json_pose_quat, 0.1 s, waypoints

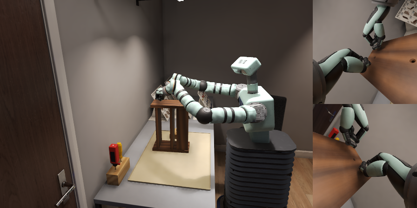R 677 6 354, 27 16 -95, 81 49 32, 0, tips 29 54 86, 17 35 53, 4 34 54. L 660 96 365, 27 -16 -95, -83 46 -31, 0, tips 29 -54 86, 17 -35 53, 5 -33 53. Base. Camera 356 1521 821, 21 -93 -31, -98 -21 -4
{"right": {"position": [0.677, 0.006, 0.354], "rotation": [0.081, 0.486, 0.859, 0.139], "gripper": 0.000, "thumb": [0.029, 0.054, 0.086], "index": [0.017, 0.035, 0.053], "middle": [0.004, 0.034, 0.054]}, "left": {"position": [0.660, 0.096, 0.365], "rotation": [0.079, -0.500, 0.852, -0.138], "gripper": 0.000, "thumb": [0.029, -0.054, 0.086], "index": [0.017, -0.035, 0.053], "middle": [0.005, -0.033, 0.053]}, "base": [0.000, 0.000, 0.000]}

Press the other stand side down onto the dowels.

{"right": {"position": [0.679, 0.005, 0.337], "rotation": [0.078, 0.487, 0.858, 0.144], "index": [0.017, 0.036, 0.054]}, "left": {"position": [0.676, 0.095, 0.348], "rotation": [0.086, -0.501, 0.849, -0.143], "index": [0.017, -0.035, 0.054], "middle": [0.005, -0.034, 0.053]}, "base": [0.000, -0.001, 0.000]}
